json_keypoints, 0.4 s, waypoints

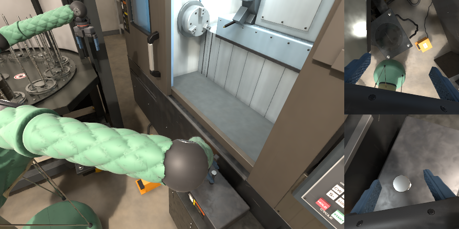R 417 -903 701, -10 -56 -82, -98 18 0, 80. L 808 -19 1146, 0 0 -100, 0 -100 0, 110. Camera -177 -833 1580, 74 20 -64, 27 -96 0
{"right": {"points": [429.2, -835.5, 799.1, 465.9, -912.0, 700.6, 367.5, -893.8, 700.7]}, "left": {"points": [807.9, -18.8, 1265.9, 807.8, -83.5, 1145.7, 807.6, 46.5, 1146.1]}}

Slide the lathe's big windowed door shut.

{"right": {"points": [500.3, -726.1, 869.3, 556.1, -792.2, 772.3, 456.2, -795.5, 768.6]}, "left": {"points": [808.0, -18.9, 1265.8, 808.1, -83.6, 1145.6, 807.8, 46.4, 1146.0]}}
